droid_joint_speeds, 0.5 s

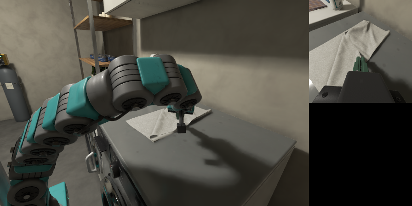R joints 2 8 20 7 7 35 -67, 601 -182 902, 52 50 -69, 69 -72 0, 2. Torso joints 214. Camera 233 -537 1155, 53 77 -37, 83 -56 2

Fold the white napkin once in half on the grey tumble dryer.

[0.00, 0.00, 0.00, 0.00, 0.00, 0.00, 0.00, 0.98, 0.000]
